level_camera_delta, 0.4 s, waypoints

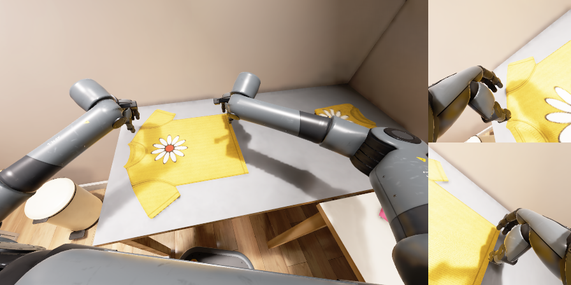R 60 466 530, 0 100 0, -18 0 98, 53, tips 17 12 124, 27 83 125, 6 81 125, -16 82 121. L -317 445 459, 1 100 0, 18 -1 -98, 54, tips 17 -11 124, 27 -81 125, 6 -81 125, -16 -82 121. Base. Camera 1307, 0 78 63, 100 0 0

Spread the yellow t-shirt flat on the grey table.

R500518502500500500491t500502500i500497500m500498500r500498500 L501533503500499500490t500492500i500505500m500504500r500502500 B500500500
